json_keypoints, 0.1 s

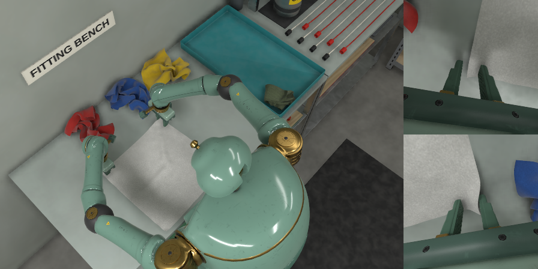R 640 -151 777, 5 0 -100, 100 1 5, 28. L 643 167 781, 6 0 -100, -100 0 -6, 28. Base. Camera -127 427 2330, 34 -36 -87, -73 -69 1
{"right": {"points": [633.4, -151.4, 897.3, 616.0, -151.7, 776.2, 663.7, -151.1, 778.8]}, "left": {"points": [636.1, 167.2, 900.7, 619.3, 167.1, 779.5, 666.9, 167.2, 782.3]}, "base": [0.0, 0.0, 0.000]}

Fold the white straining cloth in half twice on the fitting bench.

{"right": {"points": [636.7, -151.5, 897.5, 620.3, -152.2, 776.3, 668.0, -151.6, 779.2]}, "left": {"points": [638.6, 167.5, 900.7, 623.0, 167.5, 779.4, 670.5, 167.6, 782.6]}, "base": [0.1, 0.1, 0.000]}
